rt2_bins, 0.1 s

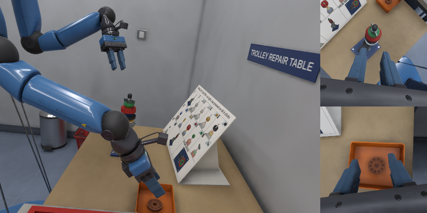R 572 -336 83, 57 1 -82, 2 -100 0, 53. L 467 59 342, 24 -52 -82, -90 -43 0, 28. Base. Camera 420 -837 499, 24 91 -33, 97 -22 12

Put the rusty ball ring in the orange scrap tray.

0 123 128 138 128 128 128 110 128 128 128 128 128 128 179 128 128 128
